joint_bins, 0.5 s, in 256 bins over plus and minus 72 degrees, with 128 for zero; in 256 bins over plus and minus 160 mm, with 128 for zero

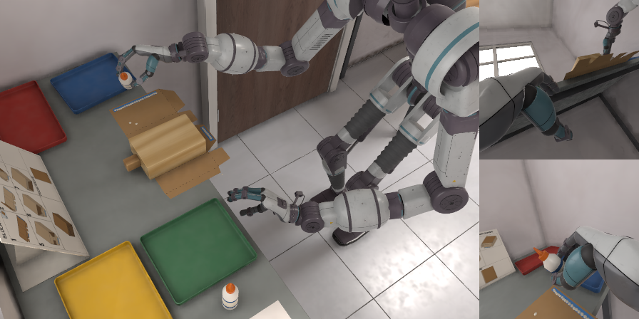R joints 35 21 11 110 -2 -46 69, 798 -466 904, 79 18 -58, 46 -80 38, 36, tips 22 31 153, 30 87 154, 6 87 154. L joints 21 20 -25 94 4 29 11, 637 37 678, 80 -48 -35, -30 17 -94, 101, tips 22 3 153, 30 -118 155, 6 -119 154. Torso joints 425. Base. Camera 1064 711 2030, -31 -50 -81, -87 49 3

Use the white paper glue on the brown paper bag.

129 124 138 111 159 148 143 46 128 128 128 128 128 128 128 128 128 128 128 128 128 128 128 128 215 128 128 128 128 128 128 128 128 128 128 128 128 128
